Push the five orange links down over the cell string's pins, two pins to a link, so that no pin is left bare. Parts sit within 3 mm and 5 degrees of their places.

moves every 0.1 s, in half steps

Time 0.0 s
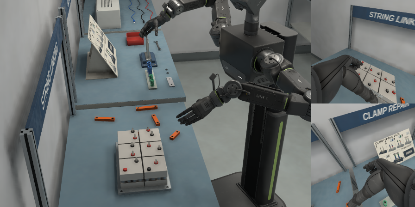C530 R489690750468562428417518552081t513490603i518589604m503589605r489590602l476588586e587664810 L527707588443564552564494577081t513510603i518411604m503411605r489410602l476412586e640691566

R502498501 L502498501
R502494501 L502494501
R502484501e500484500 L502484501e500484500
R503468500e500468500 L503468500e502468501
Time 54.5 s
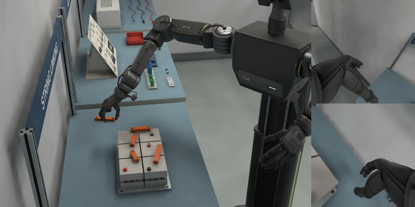C530 R447744635495600500404496471036t513515604i520563605m506564605r491533556l482532550e510661693 L575677486428564528531494595081t513510603i518411604m503411605r489410602l476412586e688660507

R491512539493546499500
R491512539493546499500
R491512539493546499500
R491512539492548501500
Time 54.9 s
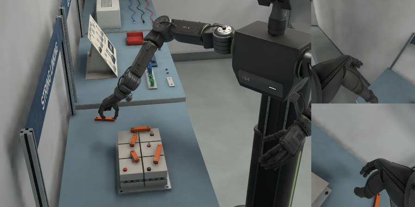C530 R445746641495600496400495499036t513515604i520563605m506564605r491533556l482532550e510661692 L575677486428564528531494595081t513510603i518411604m503411605r489410602l476412586e688660507

R491514539492548501500
R491514539493546502500
R491514539493546502500
R493514541493546502500
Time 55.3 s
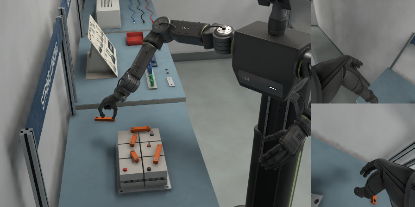C530 R443749648493600493404495527036t513515604i520563605m506564605r491533556l482532550e509662691 L575677486428564528531494595081t513510603i518411604m503411605r489410602l476412586e688660507

R493514541493546502500
R491512539492546504500
R491512539493546505500e487502484
R494514539493548505500e485504480
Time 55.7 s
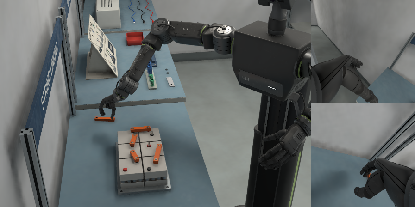C530 R441751655489599491415495553036t513515604i520563605m506564605r491533556l482532550e508663690 L575677486428564528531494595081t513510603i518411604m503411605r489410602l476412586e688660507

R493514538493548505500e485502480
R493514538495548506500
R493514538495546506500
R494514539495546506500
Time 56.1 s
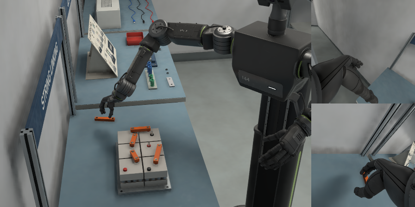C530 R439754661483598491434495575036t513515604i520563605m506564605r491533556l482532550e506663686 L575677485428564528531494595081t513510603i518411604m503411605r489410602l476412586e688660507

R493514538495546506500
R493514538497546507500
R493516538497546507500
R493516538498548509500
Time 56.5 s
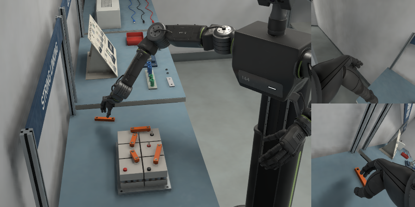C530 R437757668477597494457495590036t513515604i520563605m506564605r491533556l482532550e504665683 L575677486428564528531494595081t513510603i518411604m503411605r489410602l476412586e688660507

R492516535498548509500
R492516535499548507500
R494516536499546507500
R492516535499546507500
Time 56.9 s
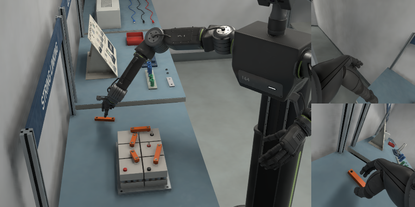C530 R435760674471596501485495599036t513515604i520563605m506564605r491533556l482532550e502669677 L575677485428564528531494595081t513510603i518411604m503411605r489410602l476412586e688660507

R494518536500546510500
R493526538501542508500
R491530539502534507500
R493522528502522504500
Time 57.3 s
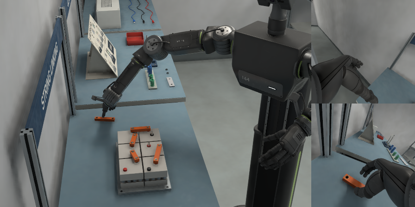C530 R433765681468594508509495599036t513515604i520563605m506564605r491533556l482532550e500675670 L575677486428564528531494595081t513510603i518411604m503411605r489410602l476412586e688660507

hold
R502502504
hold
hold
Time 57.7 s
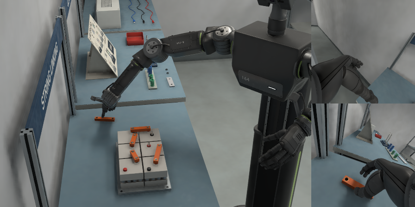C530 R433765682468594509512494599036t513515604i520563605m506564605r491533556l482532550e500677668 L575677486428564528531494595081t513510603i518411604m503411605r489410602l476412586e689660507

hold
hold
R503510500
R503522500t500502500i500498500m500498500e499518479
R503530500499500502500t500509499i499497500m499496499r500500499e499524473
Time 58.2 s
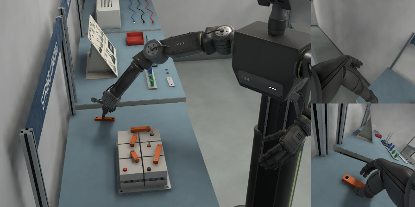C530 R433768682468594509512494599034t513516604i520562605m506563605r491533556l482532550e500678667 L575677486428564528531494595081t513510603i518411604m503411605r489410602l476412586e688660507

R502530501t500502500i500499500m500499500r500501500
R503524500t500505501i500495501m500494501
R502516501t500502501i500491501m500492501
Rt500503500i500496500m500495500
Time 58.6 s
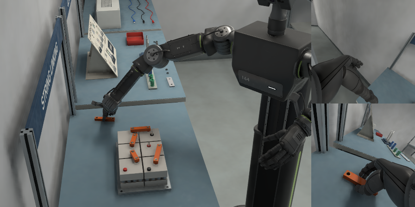C530 R433772682467594509512495599021t513522605i520555606m505555606r491534556l482532550e500682663 L575677485428564528531494595081t513510603i518411604m503411605r489410602l476412586e689660507

R503504503t500505500i500495500m500496500
Rt501514496i499493498m500494498r500500499l500500499
R503500500t500501500i500498500m500498500r500499500l500501500
R503496500t500510497i499494498m500495498r500500499
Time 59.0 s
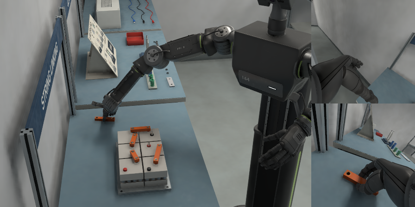C530 R433773682467594509512495599016t513524604i520553606m506553605r491534555l482533550e500683663 L575677486428564528531494595081t513510603i518411604m503411605r489410602l476412586e689660507

R503494500t502524491i498487496m499488495r500500498l500501498
R502486501t504532484i498483493m499485492
R502476501t504528487i498486494m499486493r500500498l501500498
R502460501t503525490i498487495m499488495r500500498l501500498
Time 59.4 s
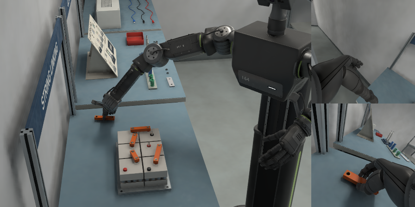C530 R433770682467594509512495599013t513527604i520552605m505552605r491534553l482534547e500681664 L575677486428564528531494595081t513510603i518411604m503411605r489410602l476412586e689660507

R504452501t503521492i498489496m499490496r500500498
R503462500t502517494i499491497m500492497r500500498l500500498
Rt502512496i499493498m500494497r500500498l500500498
Rt501509498i499495499m500495499r500500498
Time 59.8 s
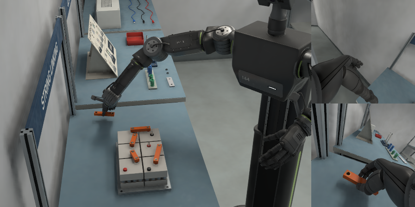C530 R433765682467594509512495599014t513526604i520552605m505553605r492534550l482534545e500676669 L575677486428564528531494595081t513510603i518411604m503411605r489410602l476412586e689660507

R502498501t501507498i499496499m500496498r500501498l500501498
Rt501507498m500496499
Rt501506499i500497499m500497499
Rt501508498i500496499r500501500
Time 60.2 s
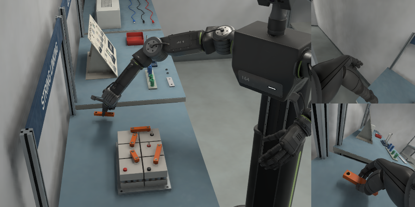C530 R433765682467594509512495599016t513524605i520552605m506553605r492535549l482535544e500676669 L575677486428564528531494595081t513510603i518411604m503411605r489410602l476412586e689660507

R504496501t501512497i499495499m499495498r500501499
R504496501t501511497
hold
Rt501508498m500496498
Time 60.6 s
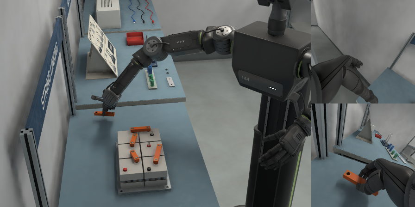C530 R433765682467594509512495599015t513525604i520553606m505553605r492536548l482535543e500675669 L575677486428564528531494595081t513510603i518411604m503411605r489410602l476412586e689660507

Rt501507499i500496499
Rt500506499m500497499r500500501l500500501
Ri500497499
R505484497500496500500t500504499i500498499m500498500r500499502l500499502
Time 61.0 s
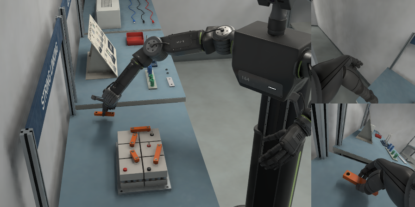C530 R433765682467594509512495599016t513524605i520552606m505553605r492535549l482535544e500675669 L575677486428564528531494595081t513510603i518411604m503411605r489410602l476412586e689660507

R510458485500488500500m500498500r500499502l501499502
R518438468500478500500t501503499r500499503l501499502
R530432450500466500500i500499500m500498499l500500502
R542436436500458500500r500500502l500500502
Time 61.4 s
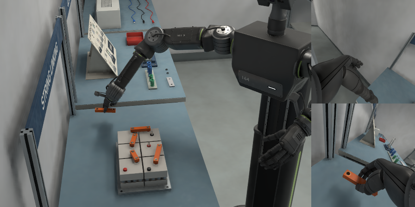C530 R437755676466594504497495600016t513524605i520553606m505553606r492534552l482534547e501668677 L575677486428564528531494595081t513510603i518411604m503411605r489410602l476412586e689660507

R549444427500454500500
R553452422500454500500t500506499i499497499
R554458420498454499500t500507498m500497499r500500499l500500499
R557462420498452499500i499496499r500500498
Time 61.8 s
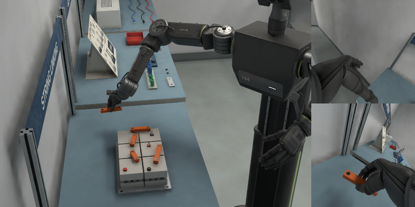C530 R445747662467594495470495595016t513524605i520553605m506553606r492534552l482534547e506663687 L575677486428564528531494595081t513510603i518411604m503411605r489410602l476412586e688660507

R560468420498452499500i500497499l500500498
R561472421500452500500t501509498i500496499m499496498r500501498
R563474420499452502500t501511497i499494498m499495497r500501498l500501498
R563478420500452500500t501513496m500494497r500500498
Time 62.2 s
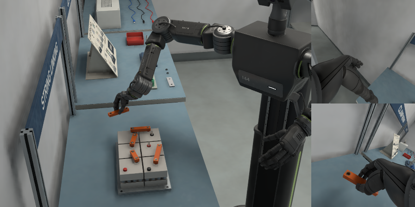C530 R456742648469594486445494583015t513525604i520552605m505552605r492535550l482534545e509662691 L575677486428564528531494595081t513510603i518411604m503411605r489410602l476412586e688660507

R563480420498452499500t501512497r500500498l501501498
R563482420498452499500t502515496i499493498m500493498l500501498
R566484419498452499500t502516495i499492498r500501498
R566488419500452500500m499493497
